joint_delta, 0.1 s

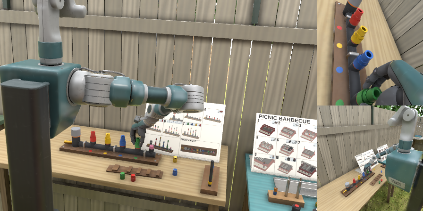R joints 76 58 -105 96 97 -30 -28, 526 -174 84, 0 0 -100, 54 84 0, 23, tips 15 27 124, 25 64 125, 6 65 125, -10 43 55, -22 42 50. Torso joints 822. Base. Camera -869 -568 745, 93 20 -30, 22 -97 5

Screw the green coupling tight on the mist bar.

R525507461541330535750485t504530489i497486495m499485494r500499500l501500501 T499 B500500500
